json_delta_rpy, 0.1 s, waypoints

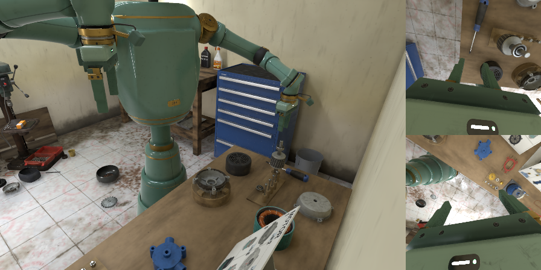R 404 -327 489, 0 0 -100, 87 -49 0, 110. L 430 383 222, 0 0 -100, 17 -98 0, 40. Base. Camera 962 -477 676, -70 54 -47, 61 79 1

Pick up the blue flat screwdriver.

{"right": {"position": {"x": -1.2, "y": -1.1, "z": -0.3}, "rotation": {"roll": 0.2, "pitch": -0.4, "yaw": 0.1}}, "left": {"position": {"x": -0.9, "y": -2.2, "z": 1.2}, "rotation": {"roll": 0.1, "pitch": -0.1, "yaw": 0.0}}, "base": {"forward": 8.4, "left": 15.5, "turn_left": -2.2}}
